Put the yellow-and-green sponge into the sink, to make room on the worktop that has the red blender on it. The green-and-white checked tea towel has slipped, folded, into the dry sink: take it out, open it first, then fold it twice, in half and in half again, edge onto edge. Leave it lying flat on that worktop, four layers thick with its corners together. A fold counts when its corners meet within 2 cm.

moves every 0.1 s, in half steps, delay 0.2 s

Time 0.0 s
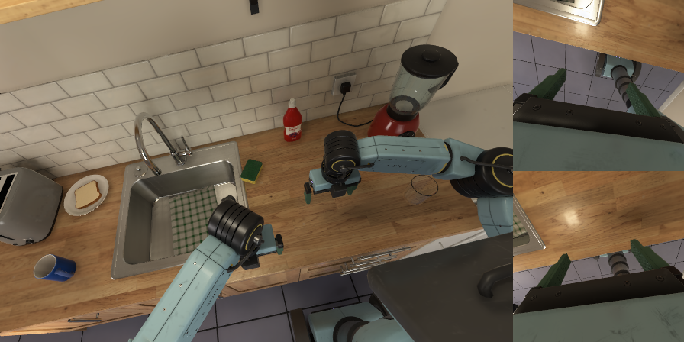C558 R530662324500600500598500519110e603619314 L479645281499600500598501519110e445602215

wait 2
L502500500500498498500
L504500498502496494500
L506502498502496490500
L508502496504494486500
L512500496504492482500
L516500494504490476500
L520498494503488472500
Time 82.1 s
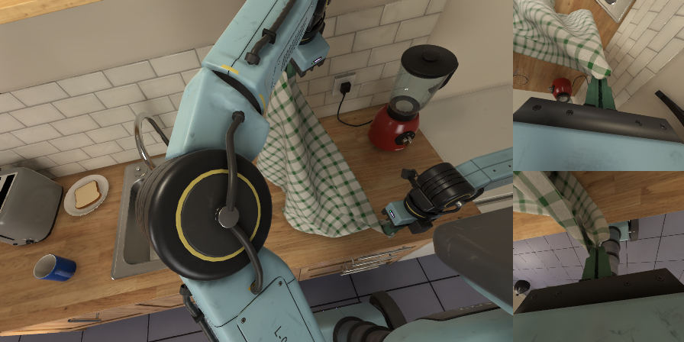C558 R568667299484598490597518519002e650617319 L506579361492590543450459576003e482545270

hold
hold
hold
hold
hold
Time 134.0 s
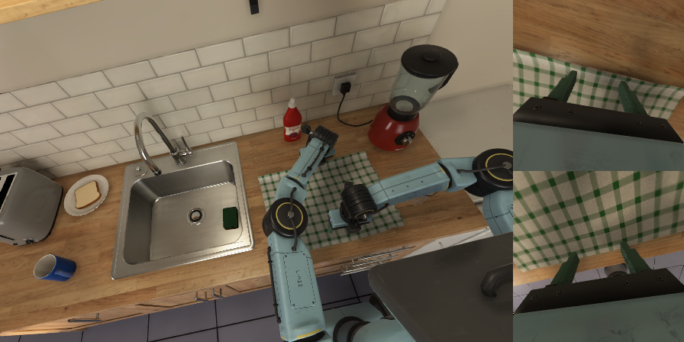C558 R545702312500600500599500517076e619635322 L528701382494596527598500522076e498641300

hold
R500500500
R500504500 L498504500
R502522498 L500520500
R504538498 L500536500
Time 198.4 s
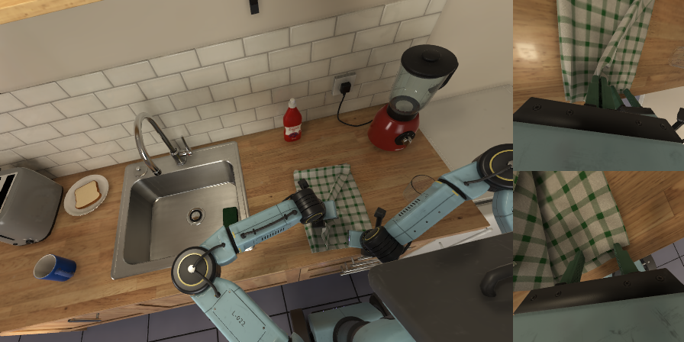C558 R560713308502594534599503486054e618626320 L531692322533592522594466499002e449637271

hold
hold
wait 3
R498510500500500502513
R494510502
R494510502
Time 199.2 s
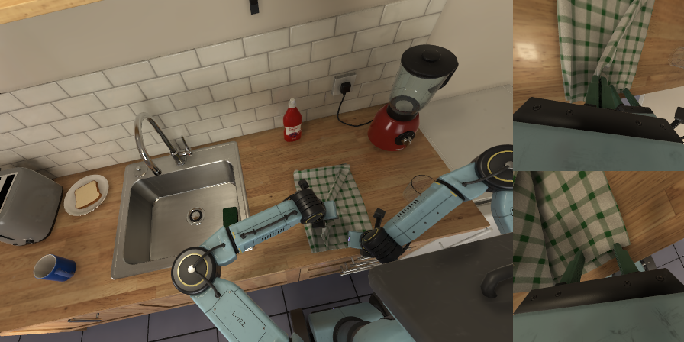C558 R560714308502594534599503486054e617627320 L531692322533592522594466498002e449637271

R494510502
hold
R492510502
hold
hold
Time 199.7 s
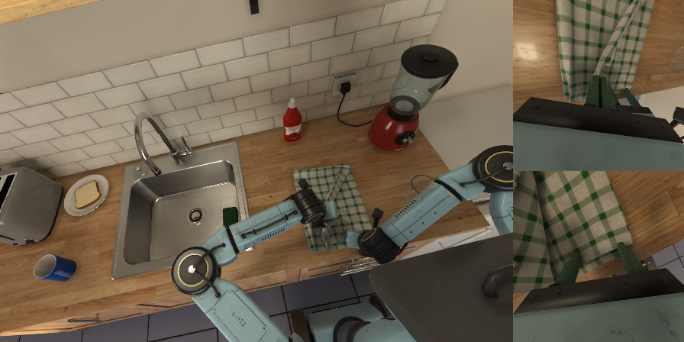C558 R559714308503594535599502486067e616627320 L531692322533592522594466498002e449637271

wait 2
R494512500498500502514
R492512500
R492512502
R496512502
hold
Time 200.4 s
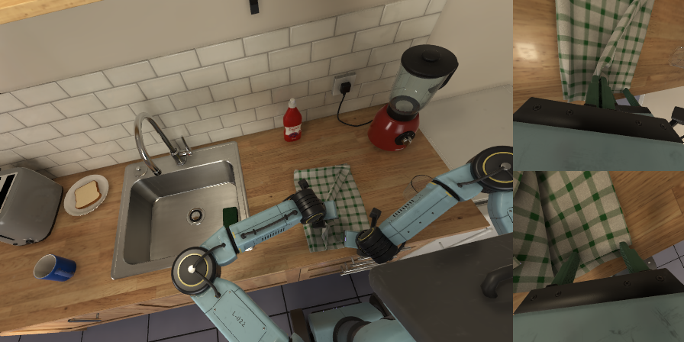C558 R557714308503594534599502486080e615627320 L531692322533592522594466499002e449637271

R494512502
hold
hold
hold
hold
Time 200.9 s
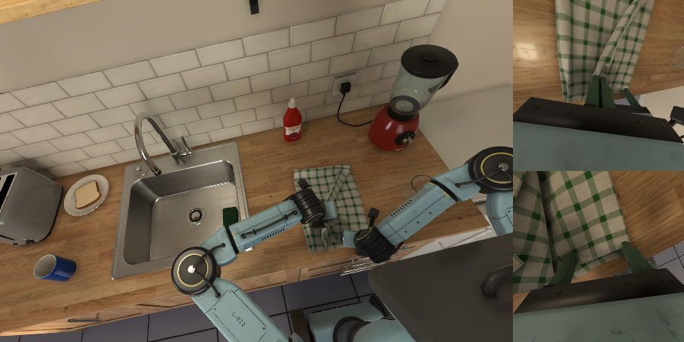C558 R557714309503594534599502486081e614627320 L531692322533592522594466498002e449637271

hold
R498504500
R498494500
R500486502
R502482502
R506486502500494502500
R510490504500488500500
R516490508502484498500e522484498
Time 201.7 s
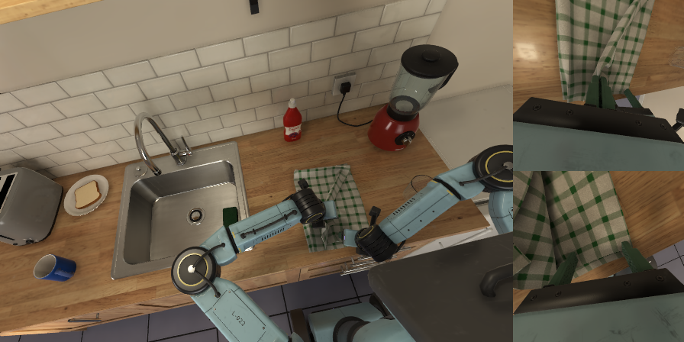C558 R557712309502594534599503486081e616626319 L531692322533592522594466498002e449637271

R524490510502480498500e534482497
R528490511500476498500e544486499
R528488511500476498500
R528488511500476498500
R528490511500476498500
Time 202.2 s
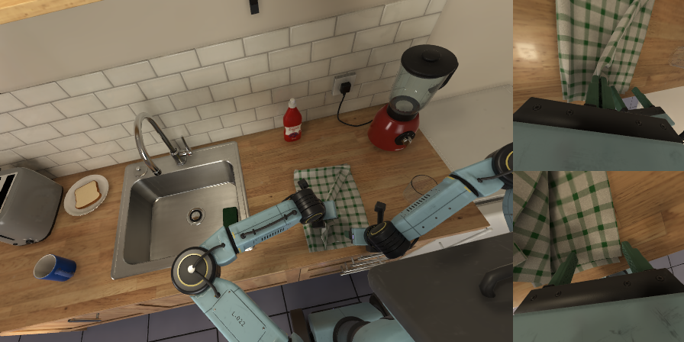C558 R562709311497594534600502503081e624622319 L531692322533592522594466498002e449637271

R528490511500476498500
R526490511500476498500
R522490510500480498500
R518492506500484498500
R510496502
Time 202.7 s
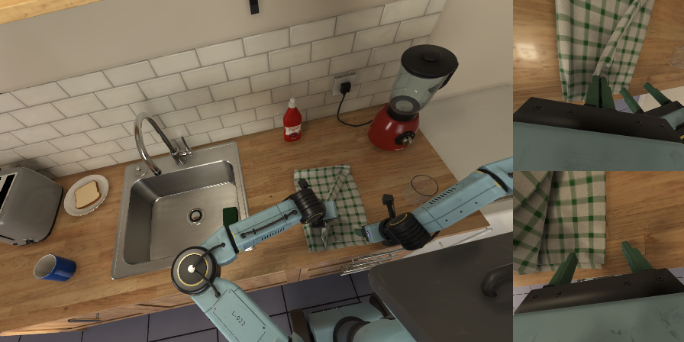C558 R569706313491594533597501523081e637620318 L531692322533592522594466498002e449637271

R504500502500498500500
hold
hold
R494502496502508500473
R488504492502514502500
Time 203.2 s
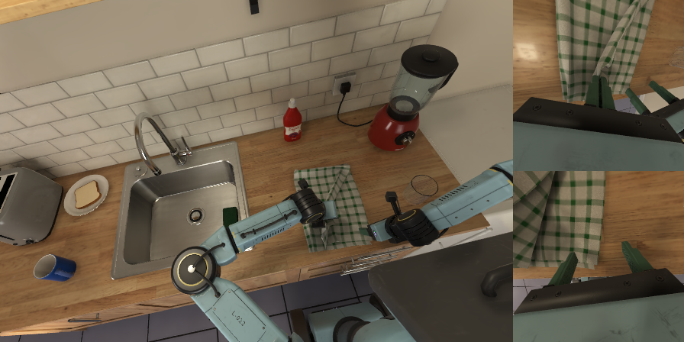C558 R572705315489594532595500533081e642619317 L531692322533592522594466499002e449637271

R482508490504520502500
R478510488504526502500
R476508488504526502500
R478508486504526502500e446502501
R480510486504528502500
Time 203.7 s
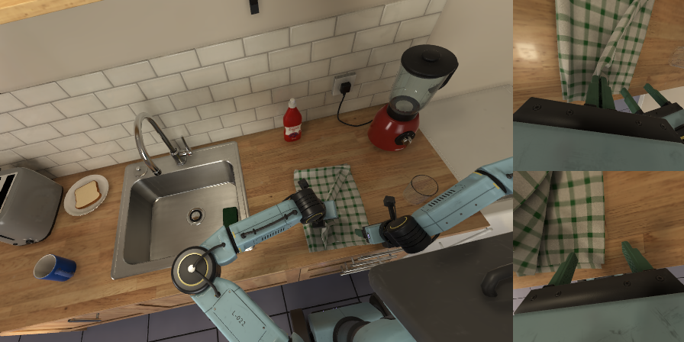C558 R569706313492593535598500521081e633620318 L531692322533592522594466499002e449637271

R478510486504528502500
R478510486504526502500
R478510486504524504500
R482508488504522504500
R488506490504518502500
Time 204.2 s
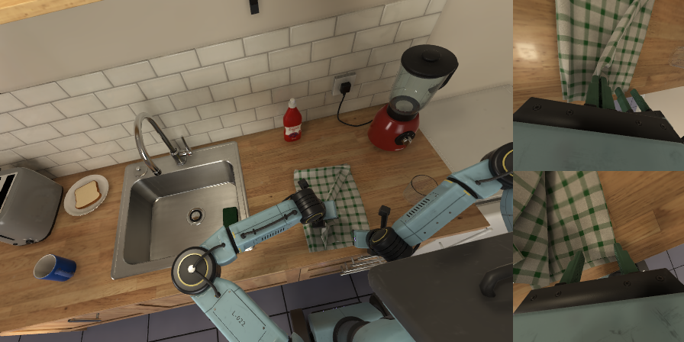C558 R563708310501592540600501495054e619622319 L531692322533592522594466499002e449637271

R494504494
R498502498500502500500
R500500500
hold
hold
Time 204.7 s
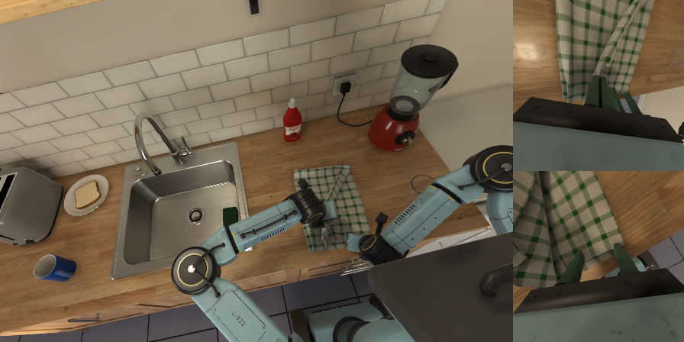C558 R559710307505590542598504480054e612624318 L531692322533592522594466498002e449637271

R500508500
R500514500
R500516500
R500516502
R500516500
R500514500
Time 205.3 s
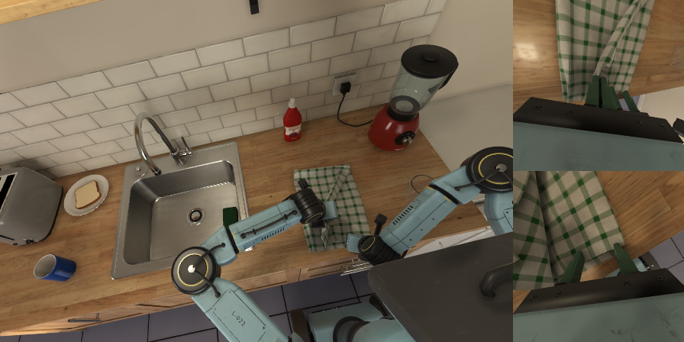C558 R559713307505591542598503480054e612626319 L531692322533592522594466499002e449637271

R500512500
hold
hold
R498512500498500502515
R494512500
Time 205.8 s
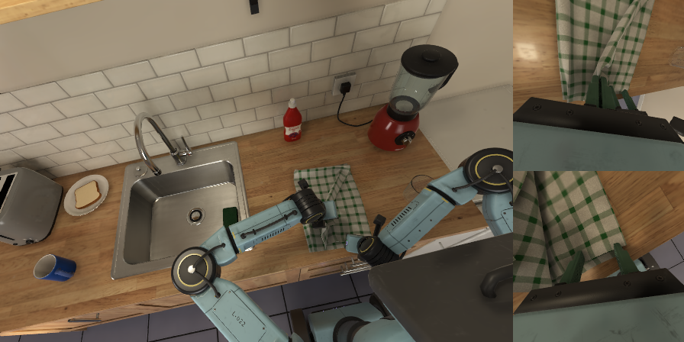C558 R559714307506590543598503480054e611627319 L531692322533592522594466498002e449637271

R494514500
R496514500
R494512502
R492512502498500502497
R492512502498500504509
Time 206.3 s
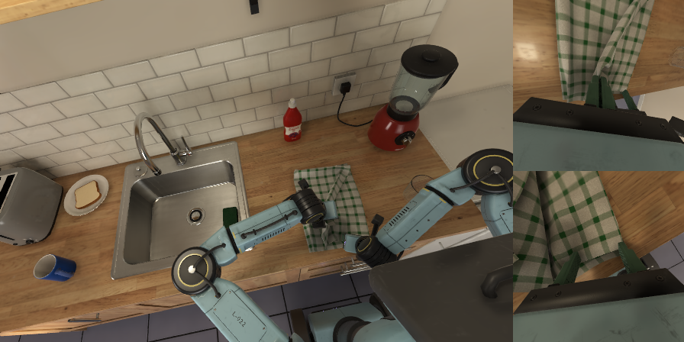C558 R558714307506590543598502480069e610627319 L531692322533592522594466498002e449637271

hold
hold
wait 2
R498502500
R498494500
R500484502
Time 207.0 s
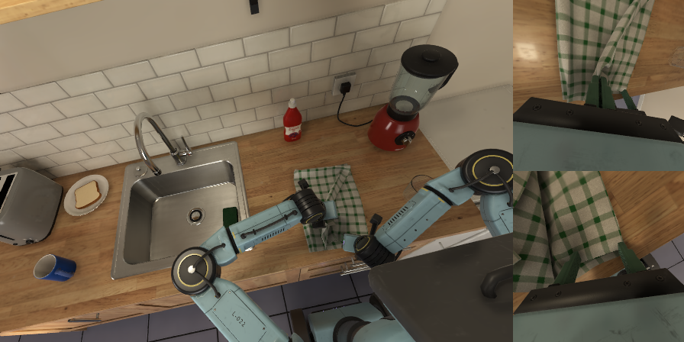C558 R557714308507590542598502480069e609627319 L531692322533592522594466498002e449637271

R504478502
R508484502500494500500
R512492504500488498500
R520496508502482498500
R528496509502476498500
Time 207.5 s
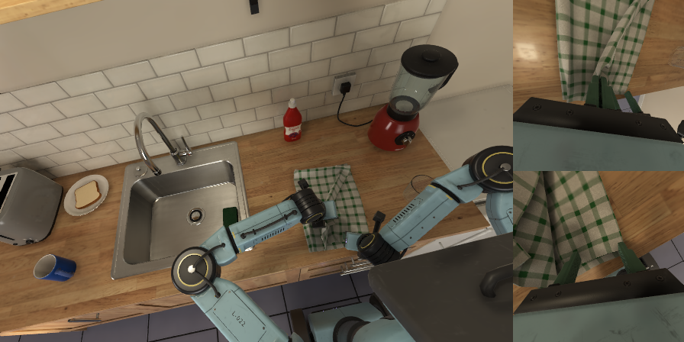C558 R558710308505591542598503482069e612625318 L531692322533592522594466498002e449637271

R530494511500472498500
R530492511500472498500e552482499
R530494509500472498500e552482497
R530494509500474498500
R532494511500474498500
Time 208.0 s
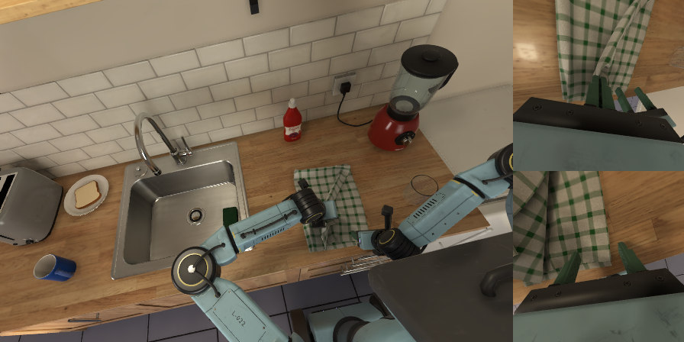C558 R566709311496591542600501507069e623621319 L531692322533592522594466498002e449637271

R530494509500474498500
R526496507500478498500
R520496506500482498500
R512498504
R504500502500498500500
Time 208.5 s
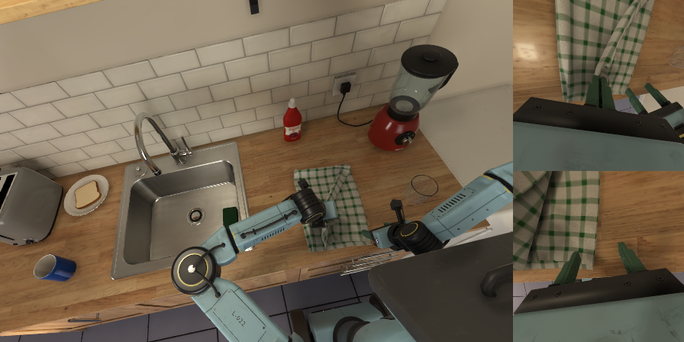C558 R574707313487591540595500530069e638619317 L531692322533592522594466498002e449637271

hold
hold
R506498502500496502481 L516502494500500506500
R512494504498492502500 L534506487500500514500
R522492506494490502500 L552510483500500520500
R526492505492486502500 L558516481500500524500
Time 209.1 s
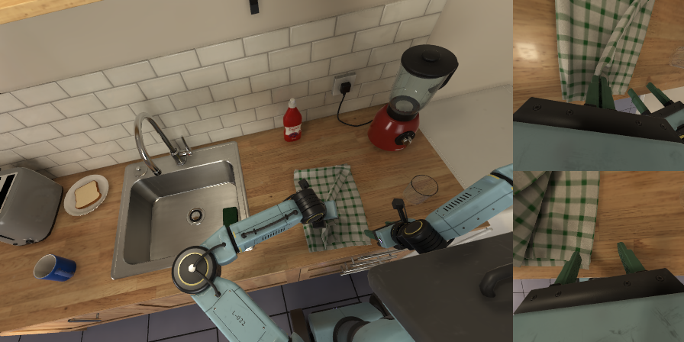C558 R575707313486591539594500533066e643619316 L531692322533592522594466499002e450637273

R530492505492484504500 L556524481500500524500
R532490505492482504500 L550530483500500522500
R530490505492482504500 L546536487500500520500
R528492503492482504500 L540542489500500518500e573496539
R526496503492482502500e562524475 L532538489500500516500
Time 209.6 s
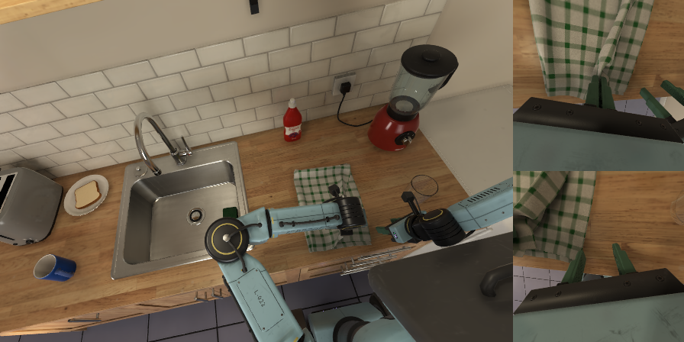C558 R582704315478592531589506546050e659619311 L547697316513597522599487499002e468632287

R526498501492482502500e554530477 L522530492500500512500
R524500502492484502500e544522477 L512526496
R518500502492486500500e538518481 L504526498
R514500502494488500500e528522485 L500526498
R512500500494490500500e522520490 L498524498
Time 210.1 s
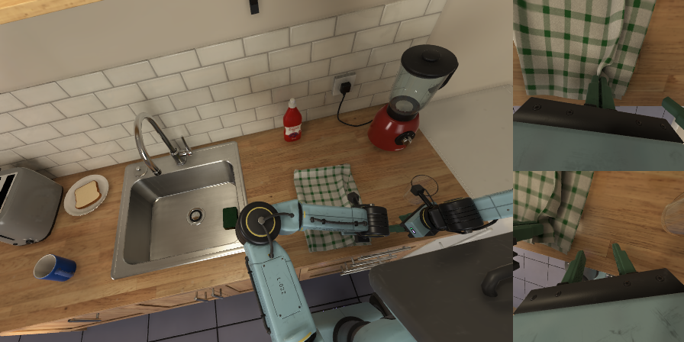C558 R589703316470594520580513559050e675623304 L554707314500598522600500499002e483632295

L498514500
hold
R500500500
hold
hold
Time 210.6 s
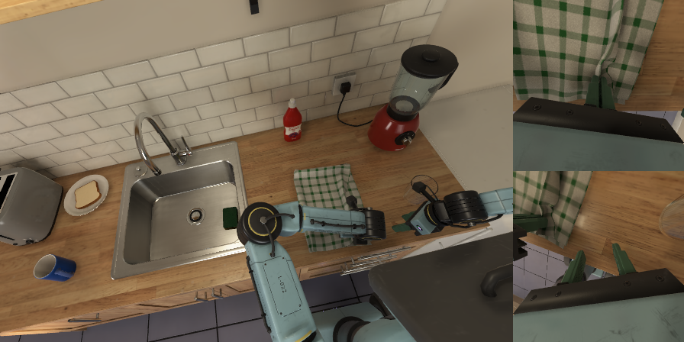C558 R591703316469594514575516564050e679627302 L554712314501598521600500499002e483635295

L502500500498500502540
L502500500500500502540
L504500500500500500540
L504500500500500500536
L504500502
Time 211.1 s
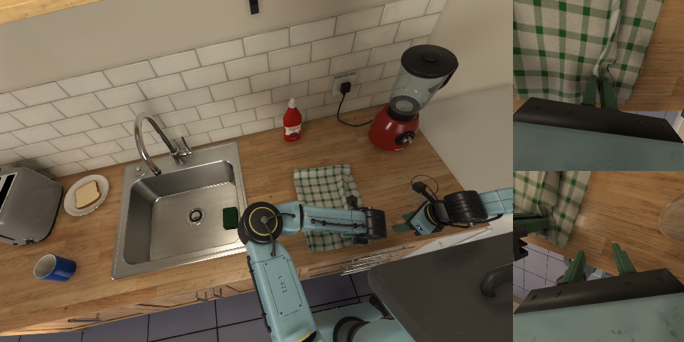C558 R591703316469594514575516564050e679627301 L554712314500598521600500499016e484635295

L504498502
L504496500
L504492500
L506482502
L508472502
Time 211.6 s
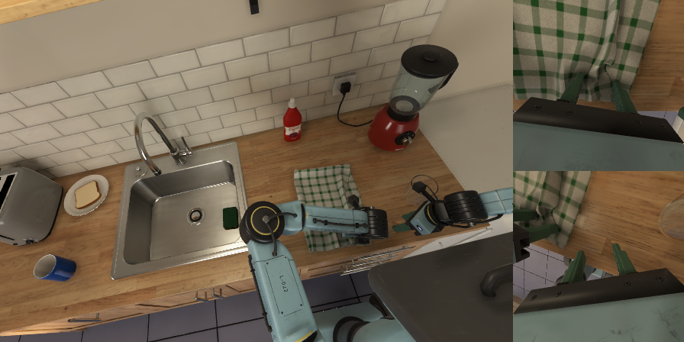C558 R591703316469594514575515564050e679627301 L555711314500598521600500499052e485635296

L508466502
L506468502
L504480502
hold
hold
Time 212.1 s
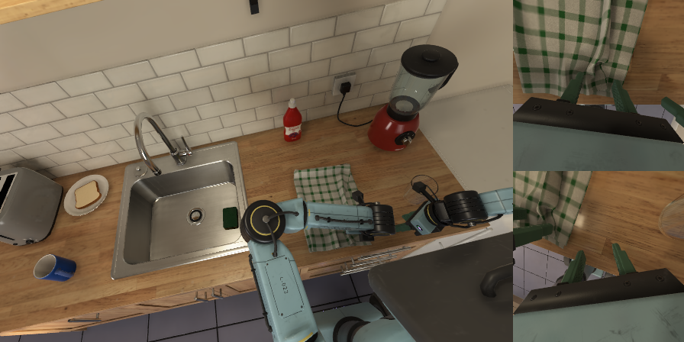C558 R591703316469594514575515564050e679627301 L557704315500598521600500499052e485632295

hold
L498502498496506500492
L496504496492510500500
L496504496492510500500
L496506496492512502500
L496506496490512502500
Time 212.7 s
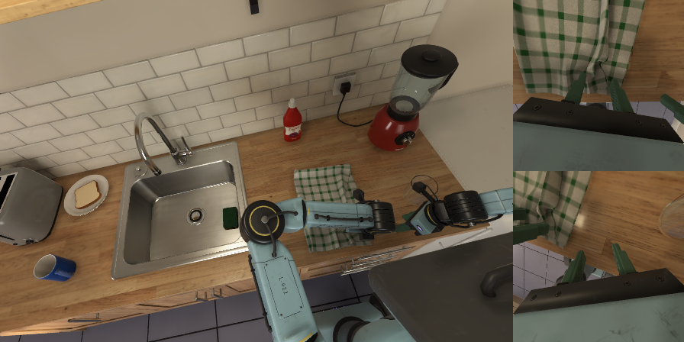C558 R591703316469594514575515564050e679627301 L557704314500598519600501496044e485632295

L496506496490510502500
L496504496492510500500
L496504494492512500500
L494504496492512502500
L494506496490512502500
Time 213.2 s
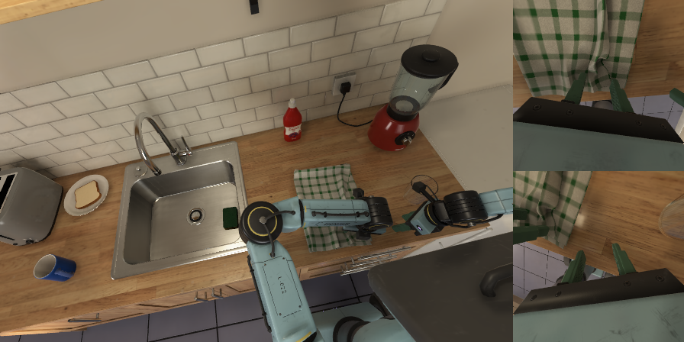C558 R591703316469594514575515564050e679627301 L556705313501599511599501485044e484634295

L496506496490512502500
L496508496492510502500
L498514496494508502500
L496522496496506500500
L498524498
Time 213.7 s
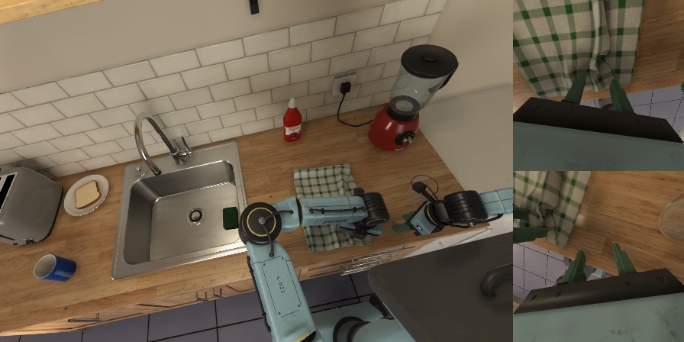C558 R591703316469594514575515564050e679627301 L555706312500600503597501474044e483636295

L498522500
L500518500
L500516500e506502502
L500510500
hold
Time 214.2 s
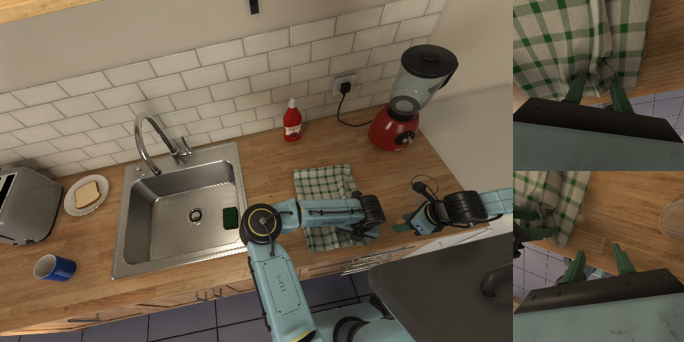C558 R591703316469594514575515564050e679627301 L554712312500600501596500471044e483640296

hold
L504506500498500502515
L506506498
L508506498
L508506496
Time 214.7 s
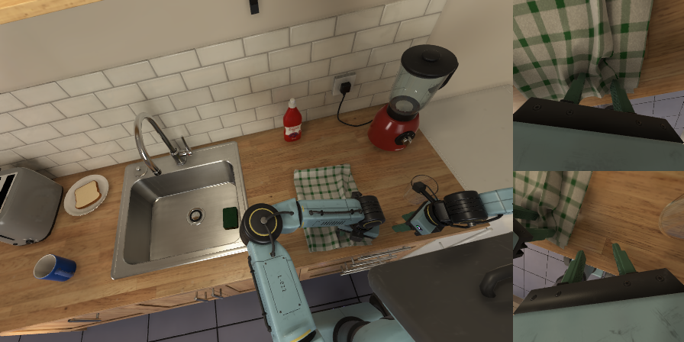C558 R591703316469594514575515564050e679627301 L554713312500600501596500471053e484639296

L508506496
hold
L504506498
hold
hold
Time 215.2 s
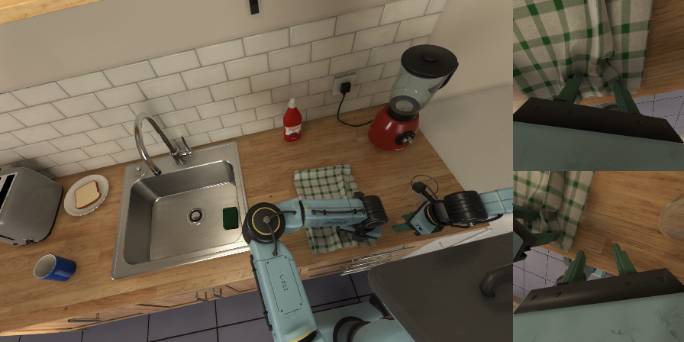C558 R591703316469594514575515564050e679627301 L556713311500600500596500471058e485639296

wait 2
L500496498
L500486498
L502482500502498500500
L504484502504494500500
L506490502506490500500
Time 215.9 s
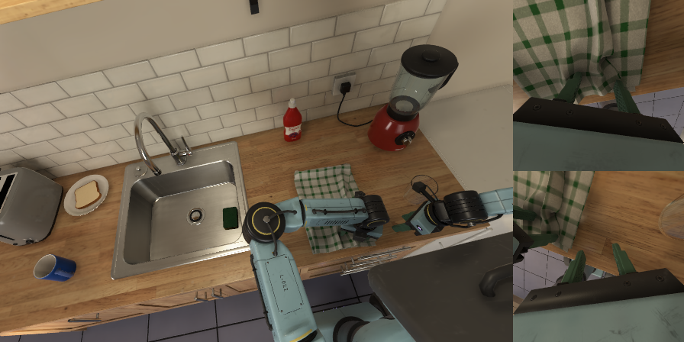C558 R591703316469594514575516564050e679627301 L556711311500600500596500471059e485639296

L506492500506488500500
L506494500506486500500
L508494502508486498500
L508494502508486498500
L508494500508486500500
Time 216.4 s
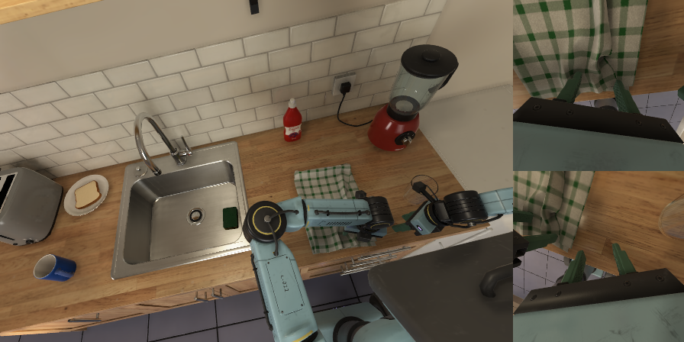C558 R591703316469594514575515564050e679627301 L558709311500600505598501482059e486636296

L508496500508486500500
L506496502508484498500
L506496502508484498500
L508494500508486500500
R500500500 L508494500508488500500
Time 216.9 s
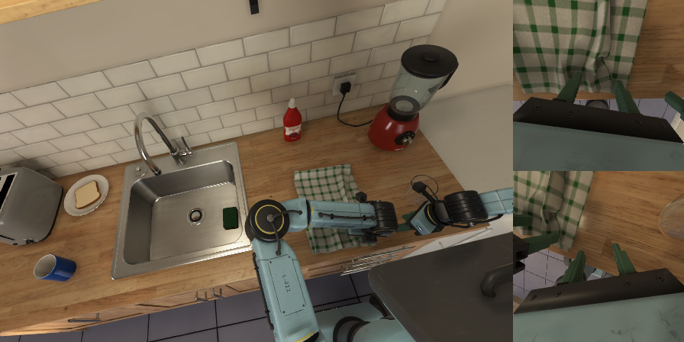C558 R592703316469594514575515564050e679627301 L559707311500599512600501494059e488635296

L506496500506488498500
L502498500
hold
hold
L502504498496496500491
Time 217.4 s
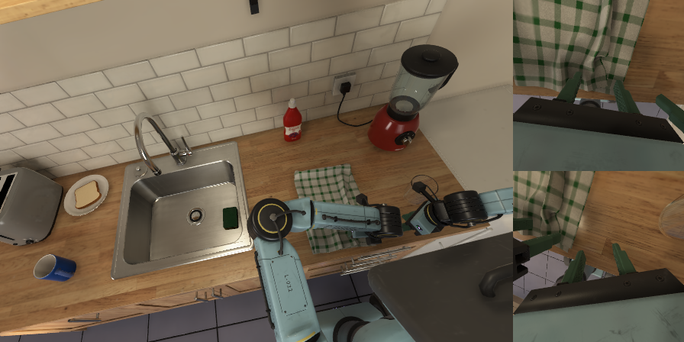C558 R591703316469594514575515564050e679627301 L561706311499598517600500505059e489633297

L502508496492490500500
L502510494490488498500e504504502
L504510492488488498500
L504512492486486498500
L504512492486486496500
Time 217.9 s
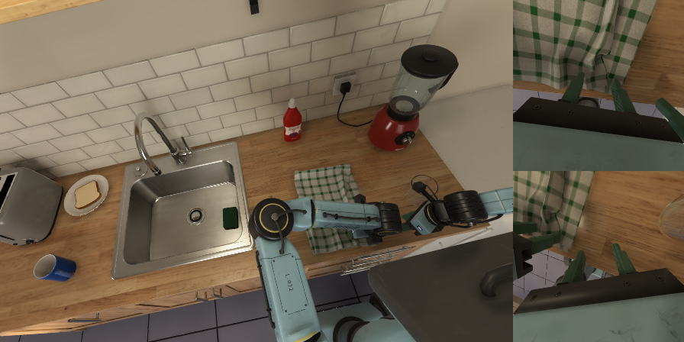C558 R591703316469594514575515564050e679627301 L561708311499599512599500511050e490634297

L502510494490488496500
L502508496492492498500
L502510496494496500500
L502512498
L500514498
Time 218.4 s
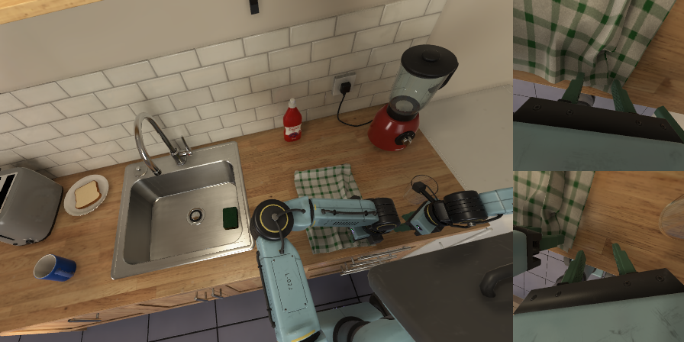C558 R591703316469594514575515564050e679627302 L562710309501600501598499522050e490638298

L500514500
L500510500
hold
hold
L494504498500500500490
L490504498500500500490
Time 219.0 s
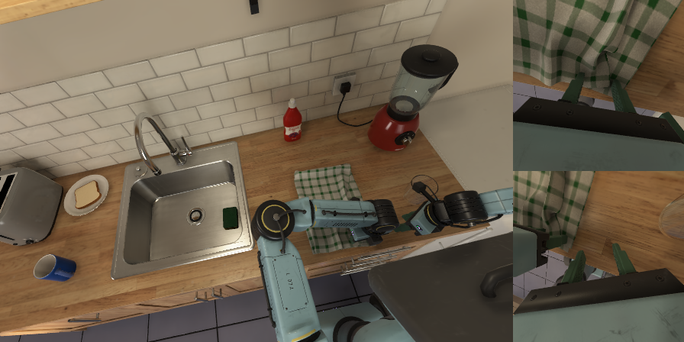C558 R591703316469594514575515564050e679627302 L562713309500600500597499522050e491639298

L488504498500500500490
L490504498
L494504498500500500497
hold
hold
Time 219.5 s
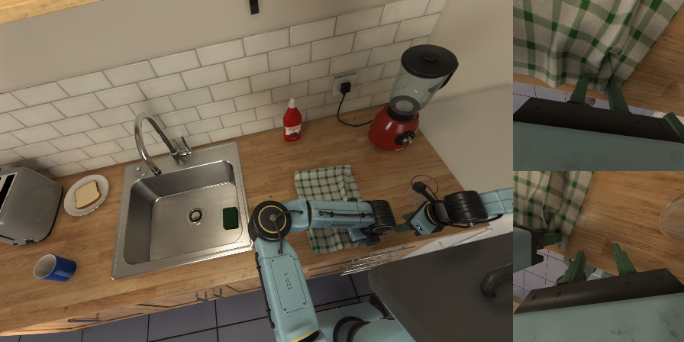C558 R591703316469594514575515564050e679627302 L561713308501600501597499523034e489639298

hold
L498502498500500496500
L498502498502500490500
L498500500502500486500
L498500498502500486500
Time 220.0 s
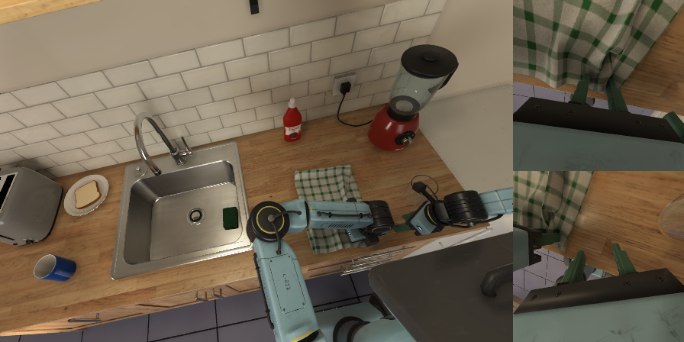C558 R591703316469594514575516564050e679627302 L560713308503600501597497523031e488640297

L498502498502500492500
hold
hold
L500504500498500506500
L500506500496500510500
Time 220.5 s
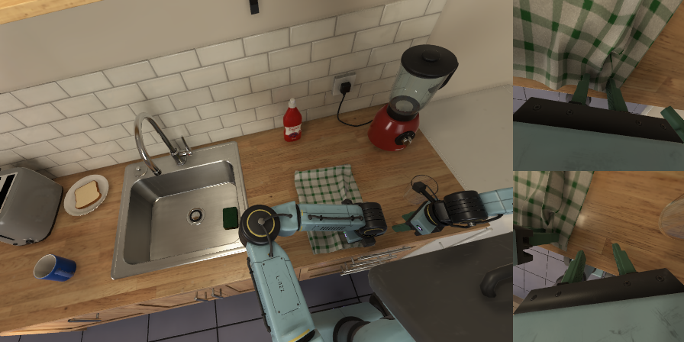C558 R591703316469594514575516564050e679627301 L560712308511599503597489523031e483641296

L500506500496500514500
L498506500498500514500
L498506500
hold
hold
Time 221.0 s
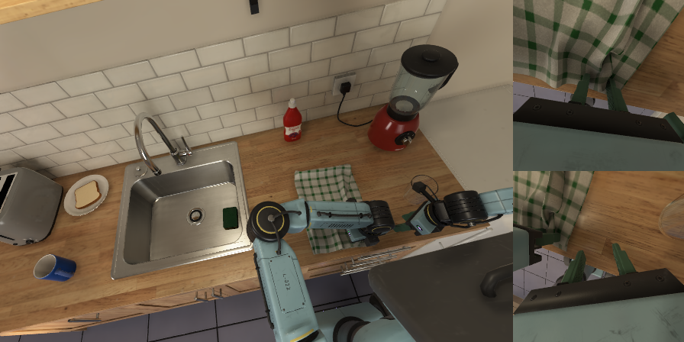C558 R591703316469594514575515564050e679627302 L560713308501600501597499523031e488640297

L502506500498500500515
L506506502
L508506502
L506506500
L504506500
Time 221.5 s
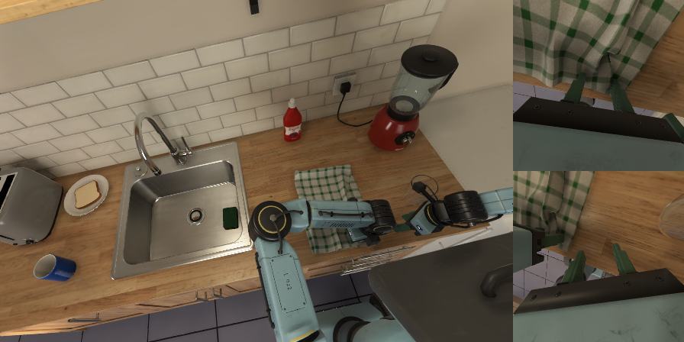C558 R591703316469594514575515564050e679627302 L561713308501600500597499523046e489640298

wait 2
L502506500
L502504500
L502492500
L502480500
L500474502
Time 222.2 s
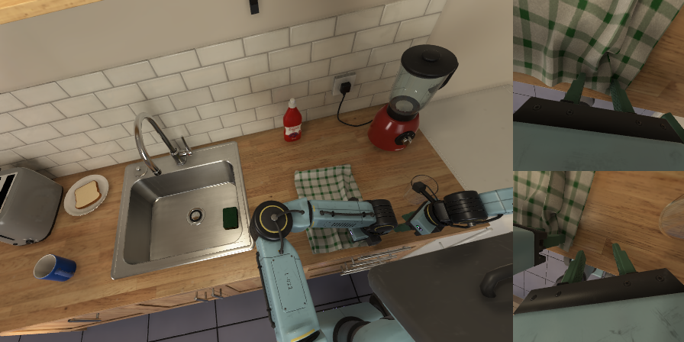C558 R591703316469594514575515564050e679627302 L562713308501600500597499523046e490640298

L498472506502502500500e498476496
L496478514506506502500
L494484522510508504500
L493486528512510504500
L493486530512512502500
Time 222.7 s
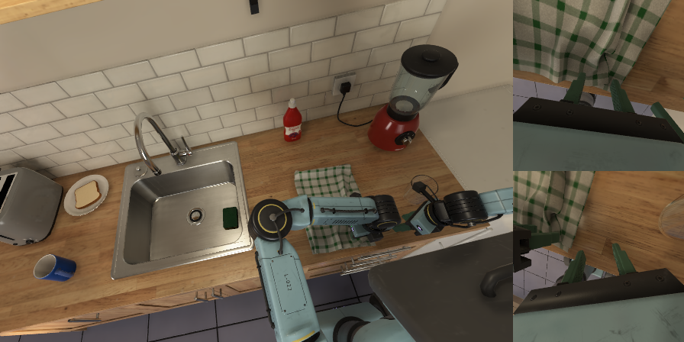C558 R591703316469594514575515564050e679627301 L561707310500600503598499520046e489636297

L493486528512510502500
L493488526510508502500
L496494516506506502500
hold
L500500500
